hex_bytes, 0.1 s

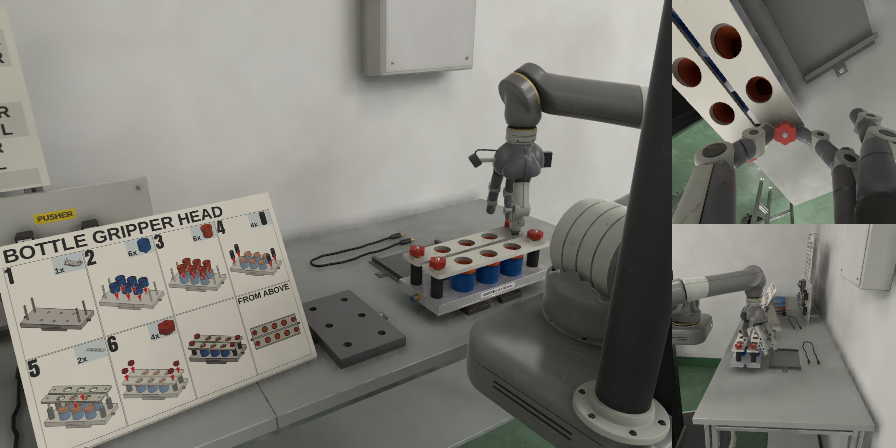R 373 395 1023, 0 100 0, 11 0 99, 25, tips 0 -24 175, 30 95 177, 0 25 178, -30 94 176. Base. Camera 524, -1 36 93, 100 4 0

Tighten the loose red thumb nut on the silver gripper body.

8008008007FF7FEA80EDF800800800800800800800800800800800800800800800
